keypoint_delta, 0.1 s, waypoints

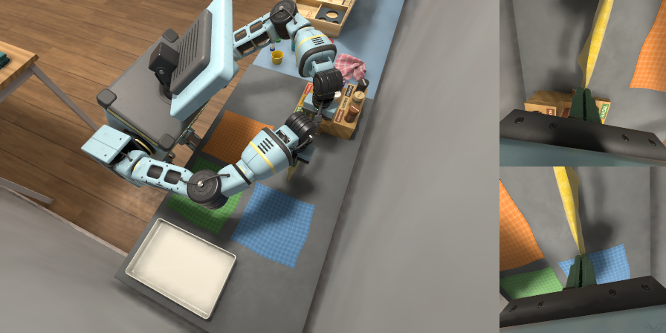R 121 771 396, 1 100 -1, 87 -2 -49, 2. L 218 771 564, 1 100 0, -87 1 50, 2. Base. Camera 927, -4 89 45, 100 4 0

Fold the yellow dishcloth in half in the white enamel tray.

R483491513514501491504499492 L498489503519501490509499491 B500500500
